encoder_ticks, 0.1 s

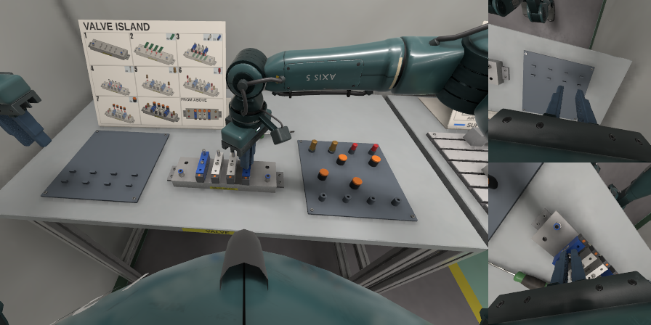R joints 99 15 -101 93 -82 81 -158, 437 -7 66, 0 0 -100, -81 58 0, 8. L joints 104 76 -91 102 -84 102 -158, 415 410 155, 0 0 -100, 7 100 0, 24. Torso joints 357. Base. Head 0 48. Camera 108 0 428, 67 0 -74, 0 -100 0
3171,2221,898,3112,1117,2967,254,8,3234,2909,1013,3205,1095,3204,256,24,357,0,0,2048,2048,2595

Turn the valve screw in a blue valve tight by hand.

3170,2220,896,3108,1117,2966,274,0,3234,2908,1013,3204,1095,3204,255,24,357,0,0,2048,2048,2594
